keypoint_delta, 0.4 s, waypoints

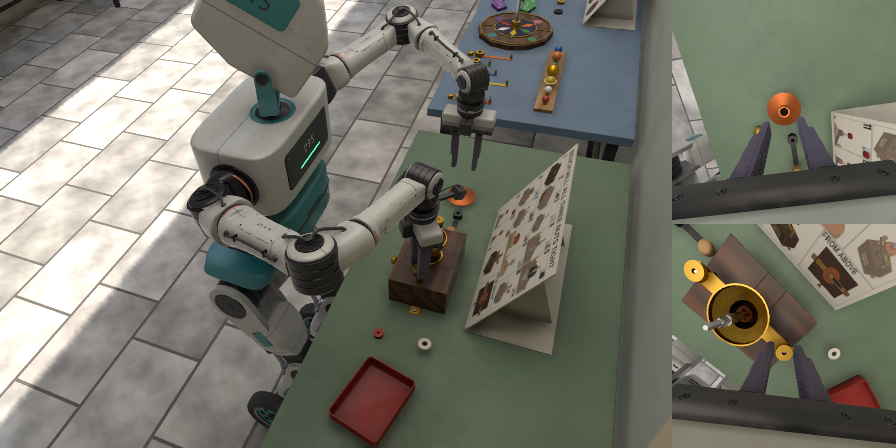R 109 962 808, 0 100 0, 23 0 -97, 32. L 269 965 1168, 0 100 0, 93 0 -38, 43. Base. Camera 1093, -6 71 71, 100 8 0

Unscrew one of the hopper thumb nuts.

R500500499547500489453500513 L500500500 B500500500
